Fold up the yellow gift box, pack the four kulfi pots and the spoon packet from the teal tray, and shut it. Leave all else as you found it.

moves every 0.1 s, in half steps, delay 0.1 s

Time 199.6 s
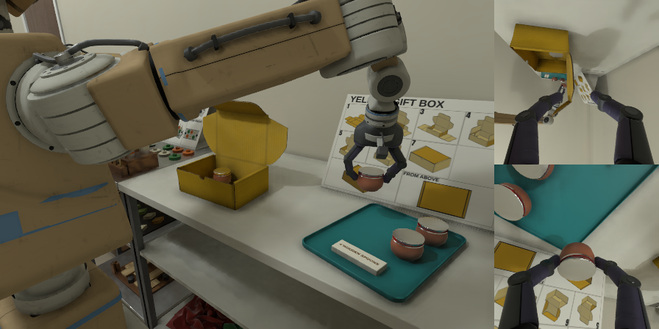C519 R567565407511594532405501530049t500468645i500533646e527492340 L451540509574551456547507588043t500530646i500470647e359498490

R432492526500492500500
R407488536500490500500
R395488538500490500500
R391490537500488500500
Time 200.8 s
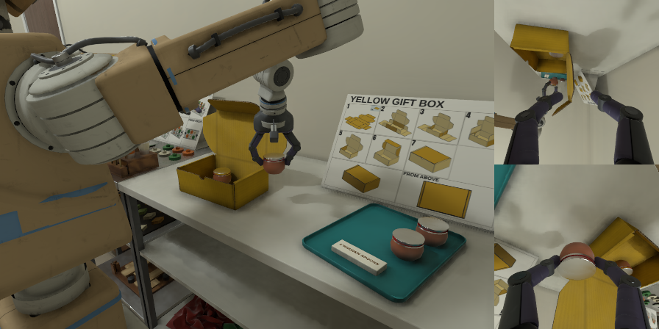C519 R512562431505594533400502509048t500468645i500533646e521486355 L451540509574551456547507588043t500530646i500470647e359498490

R426498582500490500500
R429498581500490500500
R436508574502492501500
R449524564503494500500
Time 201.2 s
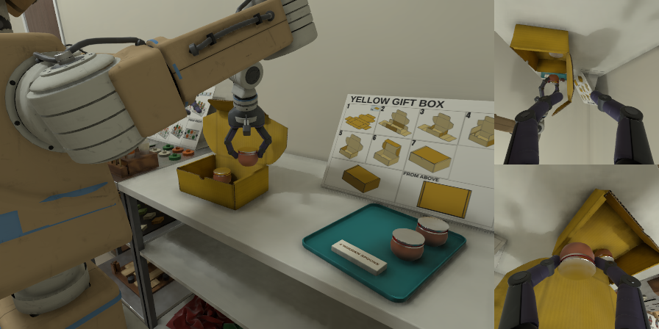C519 R496562448501595533400501502048t500468645i500533646e509486373 L451540509574551456547507588043t500530646i500470647e359498490

R479550545
R503574530
R512582511e493550520
R508578499
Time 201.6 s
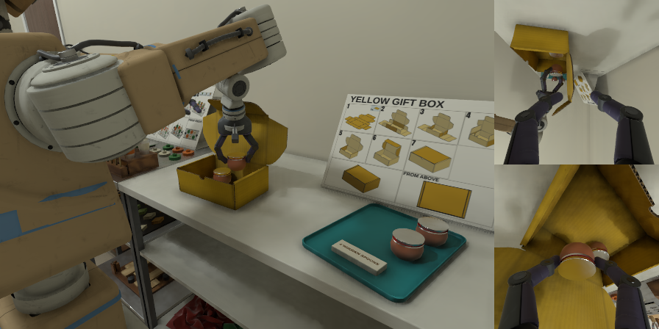C519 R490572460500594533400501499048t500468645i500533646e501494384 L451540509574551456547507588043t500530646i500470647e359498490

R504558493
R504536493
R502518494
hold
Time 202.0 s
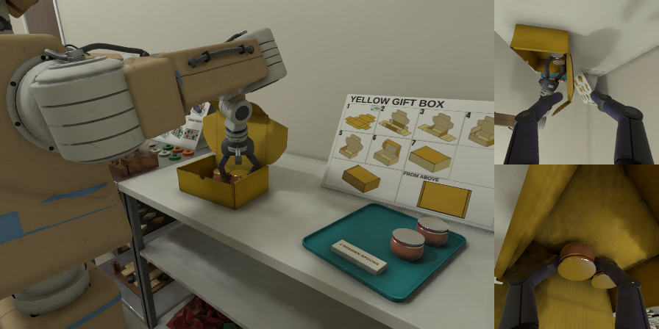C519 R491585460501594533400501499048t500468645i500533646e502501385 L451540509574551456547507588043t500530646i500470647e359498490

hold
hold
R500496497
hold
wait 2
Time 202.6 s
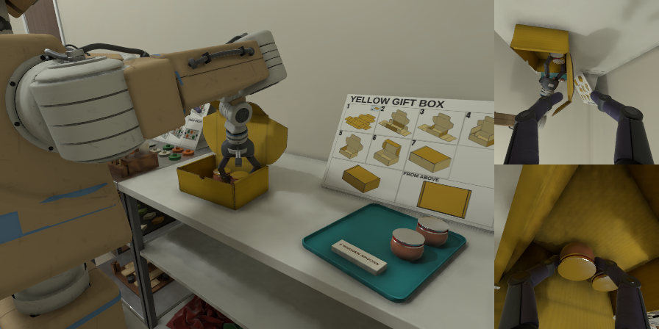C519 R491586460501594534400501499048t500468645i500533646e502501385 L451540509574551456547507588043t500530646i500470647e359498490

R501498496t500517496i500474493
Rt500503500i500495500
Rt500498500i500502500
Rt500497500i500503500
Rt500493500i500506500
Rt500493500i500506500
Ri500504500
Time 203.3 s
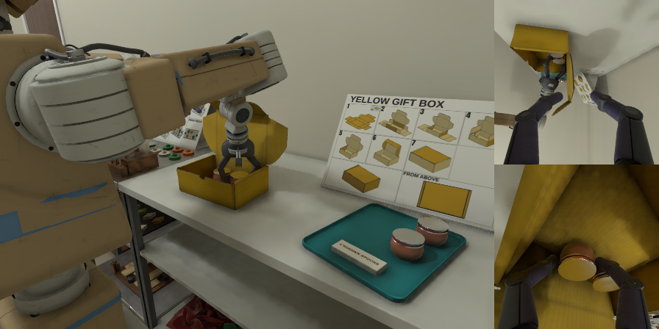C519 R491586460501594534400501499060t500462646i500538647e502502385 L451540509574551456547507588043t500530646i500470647e359498490

Rt500499500
R498492496
R498478499
R497456500
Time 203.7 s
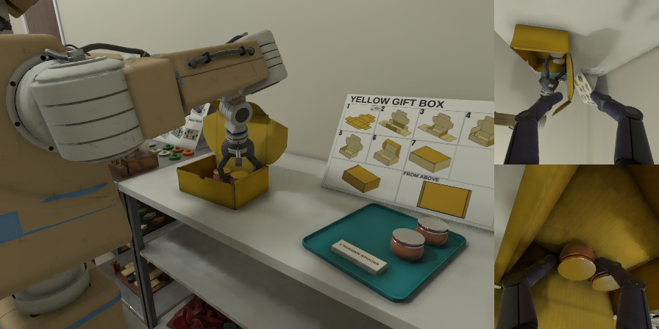C519 R491585460501594534400501499065t500459646i500541647e502501385 L451540509574551456547507588043t500530646i500470647e359498490

R494430498
R492412488
R493408475
R506424457t500497500i500502500
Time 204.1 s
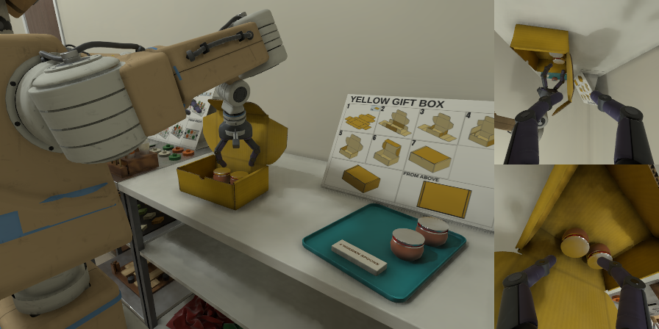C519 R490570459501594534400501499065t500459646i500541647e502494383 L451540509574551456547507588043t500530646i500470647e359498490

R535456432499504502500
R564482415499506502500t500496500i500503500
R576496410499508502500e563494422
R576502413498508499500t500497500i500504500
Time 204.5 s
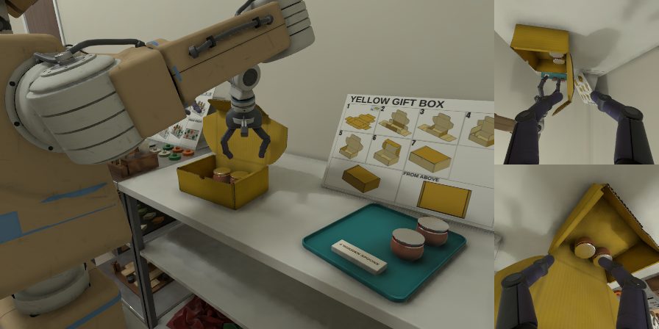C519 R498562446501594534400501502070t500456646i500543647e511487372 L451540509574551456547507588043t500530646i500470647e359498490

R573502413498508499500
R575504411499508502500t500498500i500503500
R579504412499508502500
R582502415500508500500
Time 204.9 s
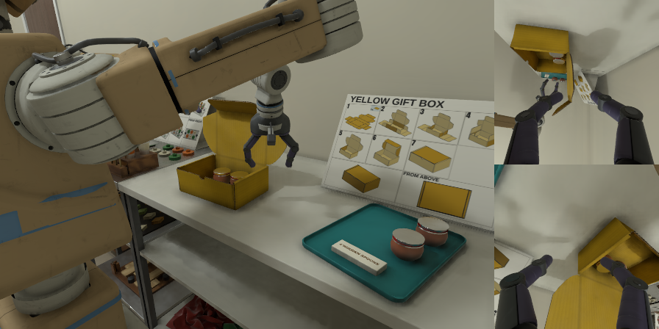C519 R514563428504594534400501508076t500453646i500546647e522488354 L451540509574551456547507588043t500530646i500470647e359498490

R584500419500510500500e522508421
R585500420498510499500e515506425
R584500422497508500500e510508434
R581500425499508502500
